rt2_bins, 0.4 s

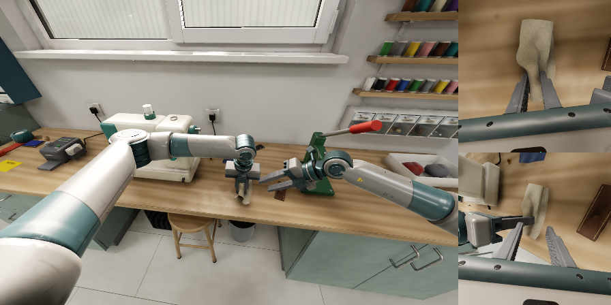R 589 -90 94, 22 69 -69, 0 -70 -71, 48. L 603 9 28, 14 0 -99, 0 -100 0, 23. Base. Camera 142 9 587, 79 9 -61, 11 -99 0

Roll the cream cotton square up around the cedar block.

0 128 128 128 128 128 128 159 128 128 128 128 128 128 178 128 128 128
